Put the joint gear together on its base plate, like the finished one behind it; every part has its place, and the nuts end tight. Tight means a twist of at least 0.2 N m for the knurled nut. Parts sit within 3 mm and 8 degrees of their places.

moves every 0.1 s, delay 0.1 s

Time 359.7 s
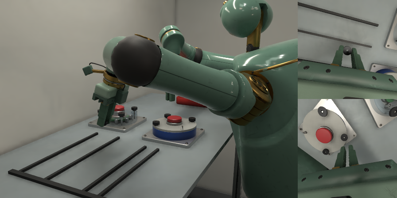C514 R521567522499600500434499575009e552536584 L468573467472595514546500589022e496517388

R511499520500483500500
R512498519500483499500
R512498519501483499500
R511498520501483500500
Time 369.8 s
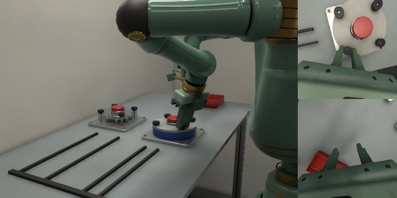C514 R544565563500600499408500461051e605504602 L528581483481595525579500561035e495498421

hold
L501499500500498500500
L501499500499495499500
L501499500498492497500
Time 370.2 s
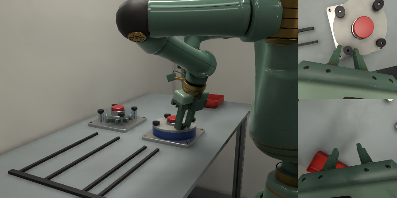C514 R544565563500600499408500461051e605504602 L528581483481595523577500564033e495498422

L500499501498488496500
L500500500498485495500
L500500499498484495500
L500500500498485495500
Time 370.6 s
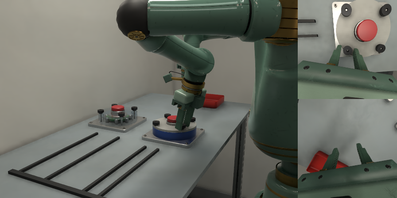C514 R544565563500600499408500461051e605504602 L528581483483597517562497578033e495497424

L501500500498485495500
L501500500497485495500
L500499500497485495500
L500499500498485496500
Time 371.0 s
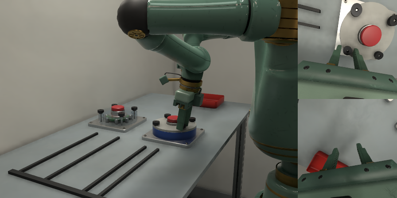C514 R544565563500600499408500461051e605504602 L528581484488599510543496590033e495496426

L500499500498485496500
L501499500498485495500
L501500500498484495500
L500500500497484495500
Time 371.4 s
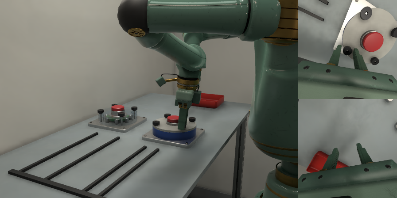C514 R544565563500600499408500461051e605504602 L528581484493600504520497598033e495495427

L500500500497485495500
L500500499498487496500
L500500499499490497500
L500499499499493498500
